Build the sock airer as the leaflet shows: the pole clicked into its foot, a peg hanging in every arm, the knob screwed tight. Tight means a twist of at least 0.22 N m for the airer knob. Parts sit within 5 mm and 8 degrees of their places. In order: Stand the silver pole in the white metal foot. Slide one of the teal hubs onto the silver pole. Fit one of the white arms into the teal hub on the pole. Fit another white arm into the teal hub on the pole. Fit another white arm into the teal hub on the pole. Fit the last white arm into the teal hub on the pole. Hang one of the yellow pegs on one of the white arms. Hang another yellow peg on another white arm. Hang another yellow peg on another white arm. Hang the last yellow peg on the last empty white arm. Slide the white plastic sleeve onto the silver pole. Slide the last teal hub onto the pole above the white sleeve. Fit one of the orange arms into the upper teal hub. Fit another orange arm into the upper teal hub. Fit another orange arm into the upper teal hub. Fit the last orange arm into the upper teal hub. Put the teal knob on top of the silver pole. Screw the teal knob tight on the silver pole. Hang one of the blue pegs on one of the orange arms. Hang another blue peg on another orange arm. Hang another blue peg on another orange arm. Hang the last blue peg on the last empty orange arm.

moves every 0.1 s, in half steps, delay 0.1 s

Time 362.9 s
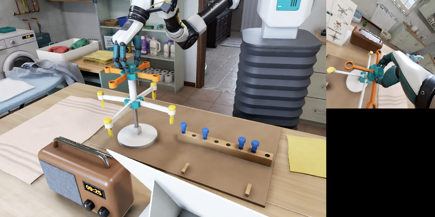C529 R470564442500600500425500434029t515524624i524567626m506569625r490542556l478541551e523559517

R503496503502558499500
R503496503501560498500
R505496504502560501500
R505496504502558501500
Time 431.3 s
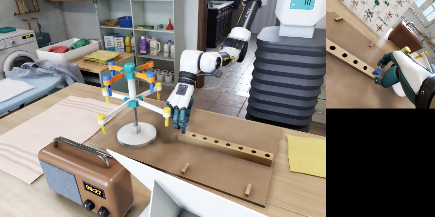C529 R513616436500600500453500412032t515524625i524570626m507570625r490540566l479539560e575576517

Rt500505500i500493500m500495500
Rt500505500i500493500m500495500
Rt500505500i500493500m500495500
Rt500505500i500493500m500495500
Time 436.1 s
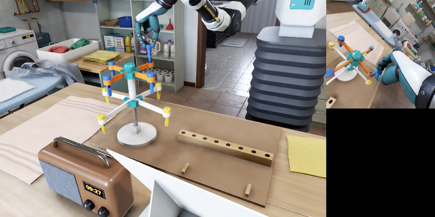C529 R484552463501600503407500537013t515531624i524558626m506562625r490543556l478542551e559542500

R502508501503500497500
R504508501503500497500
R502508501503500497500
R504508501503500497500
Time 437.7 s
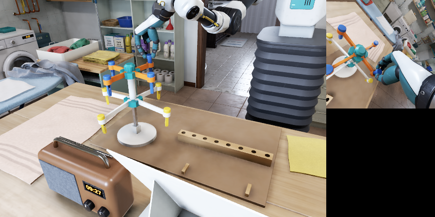C529 R484561462505600508407502537013t515531624i524558626m506561625r490543556l478542551e559542500

R503494503501500498500
hold
hold
R504496501
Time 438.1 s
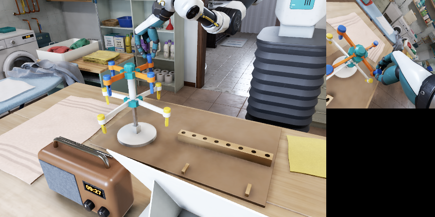C529 R484560462506599508407502537013t515531624i524558626m506561625r490543556l478542551e559542500

hold
hold
R502496499499500502500
R503496497
R507496498
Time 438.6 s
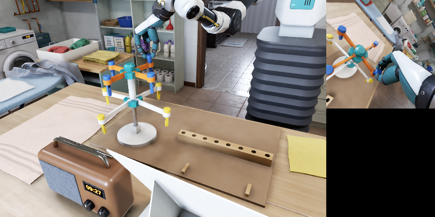C529 R484561462505600508407502537013t515531624i524558626m506561625r490543556l478542551e559542500

R508496500
R509498505
R506498508
R501498509
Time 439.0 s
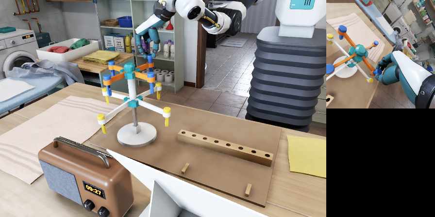C529 R485561462505600508407502537013t515531624i524558626m506561625r490543556l478542551e560543500

R498498506
R498498501
R499496498
R503496497
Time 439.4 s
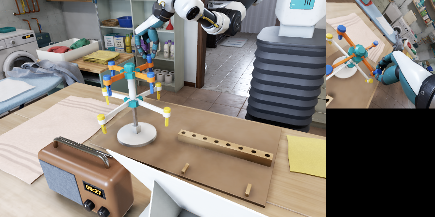C529 R484561462505600508407502537013t515531624i524558626m506561625r490543556l478542551e559542500

R505496497
R506498500
R505498504
hold
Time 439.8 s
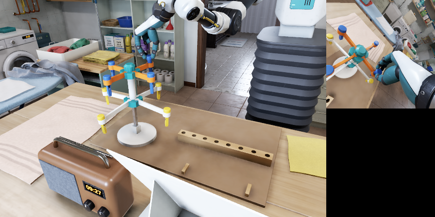C529 R484561462505600508407502537013t515531624i524558626m506561625r490543556l478542551e559542500

hold
hold
R506498502494500505500
R507502504489500509500
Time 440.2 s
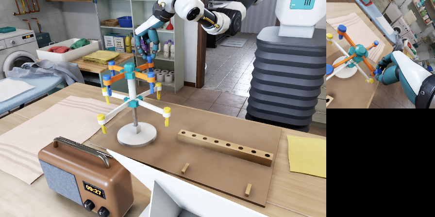C529 R484561462504600507407501537013t515531624i524558626m506561625r490543556l478542551e560544501

R507506504488500511500
R505506504
R503506503498500501500
R504506501
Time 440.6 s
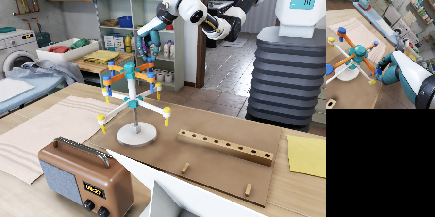C529 R484563462499600501407499537013t515531624i524558626m506561625r490543556l478542551e561549503

R504504501
hold
hold
Rt502513496m500494497
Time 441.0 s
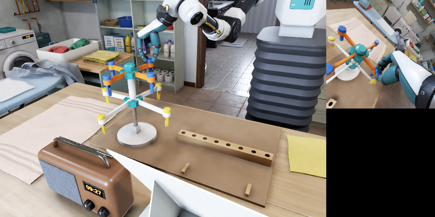C529 R484564462500600501407499537013t515531624i524558626m506561625r490543556l478542551e561550503

Rt501506499i499497499m500497499
R502498501t500499500i500501500m500501500
Rt500498500i500502500m500503500
Rt500496500i500504500m500505500
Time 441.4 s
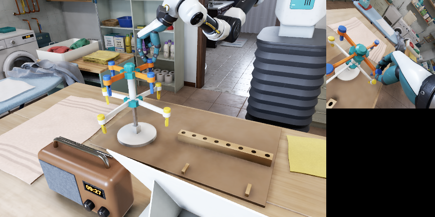C529 R484565462500600501407499537017t515530625i525560626m506563625r490543556l478542551e561550503

Rt500489500i500512500m500512500r500498502l500499502
Rt500491500i500513500m500509500r500499504l500499503
Rr500498507l501497504
Rt500499500i499503500l501499505
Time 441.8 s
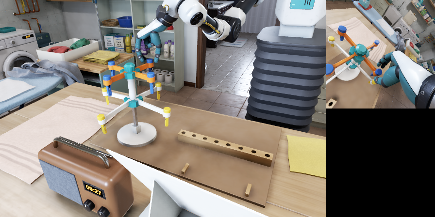C529 R484565462500600501407499537037t515520625i524573626m506573625r490542560l478540554e561550503

Rr499500504
Rr500500502l500500503
Rr500500502
R504494501l500500502
R504484501r500500502
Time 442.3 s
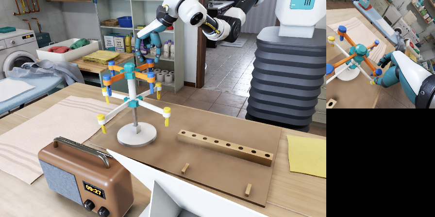C529 R484565462500600501407499537038t515520625i524573626m506573625r490541564l479539558e561550503

R503470503r500499501
R503452503r500499501
R502438501
R502430499
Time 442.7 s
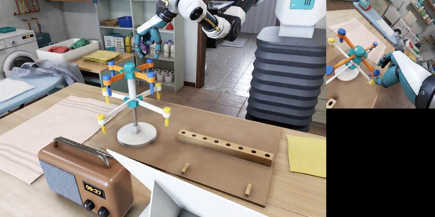C529 R484558463500600501407499537037t515520625i524573626m506573625r490540566l478539559e560546502

R504430499
R504436501
R504448501
R503468503
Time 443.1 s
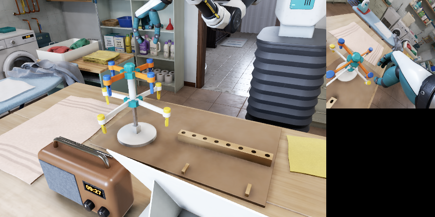C529 R484546462500600501407499537037t515520625i524573626m506573625r490540566l478539559e558538499

R504484501
R502494501
hold
hold
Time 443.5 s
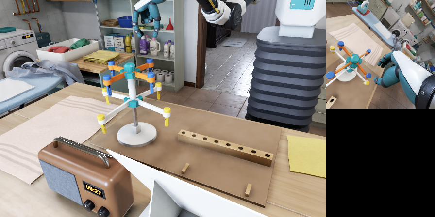C529 R484543462500600501407499537037t515520625i524573626m506573625r490540566l478539559e558536499

hold
hold
hold
hold
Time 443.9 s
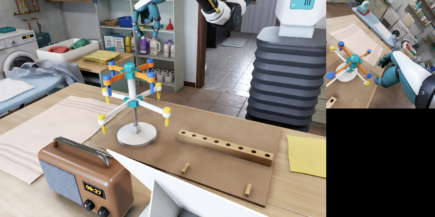C529 R484543462500600501407499537037t515520625i524573626m506573625r490540566l478539559e558536499

hold
hold
hold
hold
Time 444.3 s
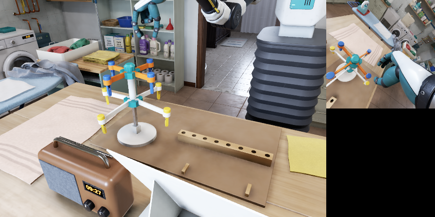C529 R484543462500600501407499537037t515520625i524573626m506573625r490540566l478539559e558536499

done
